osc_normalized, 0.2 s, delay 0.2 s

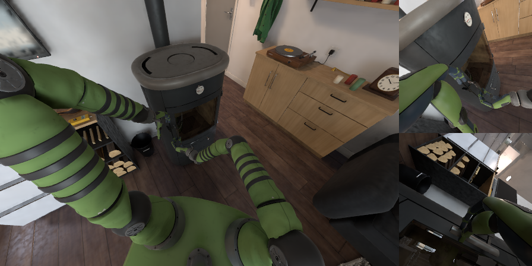R 625 312 653, 89 45 -2, -45 89 1, 12, tips 14 29 147, 23 56 143, 5 56 142. L 492 330 923, 0 0 -100, -100 0 0, 118, tips 15 27 141, 23 -110 144, 6 -110 144. Camera 46 18 1530, 60 13 -79, 21 -98 0

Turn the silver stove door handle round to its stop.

[0.021, -0.021, 0.001, -0.051, -0.048, 0.001, 1.00, 0.007, 0.009, -0.008, -0.002, -0.009, -0.011, 0.000, -0.010, -0.005, -0.001, 0.003, -0.001, 0.000, 0.000, 0.000, -1.00, 0.000, 0.000, 0.000, 0.000, 0.000, 0.000, 0.000, 0.000, 0.000]
